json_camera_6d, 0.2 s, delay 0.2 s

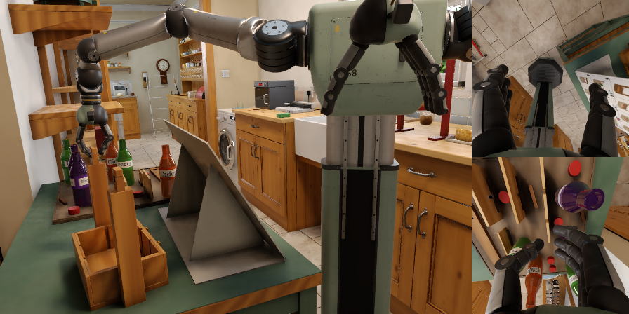R -450 -20 1109, -1 98 19, -91 7 -40, 16, tips 0 -20 144, 23 14 146, 0 14 146, -23 14 146. L 213 -79 513, 5 97 23, -97 -1 23, 126, tips 0 76 145, 23 -74 147, 0 -74 147, -23 -74 147. Base. Camera 1227, -5 -97 -23
{"right": {"position": [-0.450, -0.020, 1.109], "rotation": [0.407, 0.179, -0.896, -0.913, 0.072, -0.401], "gripper": 0.016, "thumb": [0.000, -0.020, 0.144], "index": [0.023, 0.014, 0.146], "middle": [0.000, 0.014, 0.146], "ring": [-0.023, 0.014, 0.146]}, "left": {"position": [0.213, -0.079, 0.513], "rotation": [-0.224, 0.237, -0.945, -0.973, -0.006, 0.229], "gripper": 0.126, "thumb": [0.000, 0.076, 0.145], "index": [0.023, -0.074, 0.147], "middle": [0.000, -0.074, 0.147], "ring": [-0.023, -0.074, 0.147]}, "base": [0.000, 0.000, 0.000]}

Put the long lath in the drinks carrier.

{"right": {"position": [-0.450, 0.034, 1.123], "rotation": [0.412, 0.183, -0.893, -0.911, 0.068, -0.407], "gripper": 0.018, "thumb": [0.000, -0.019, 0.145], "index": [0.023, 0.017, 0.146], "middle": [0.000, 0.017, 0.146], "ring": [-0.023, 0.017, 0.146]}, "left": {"position": [0.213, -0.079, 0.513], "rotation": [-0.224, 0.236, -0.945, -0.973, -0.007, 0.229], "gripper": 0.126, "thumb": [0.000, 0.076, 0.145], "index": [0.023, -0.074, 0.147], "middle": [0.000, -0.074, 0.147], "ring": [-0.023, -0.074, 0.147]}, "base": [0.000, 0.000, 0.000]}
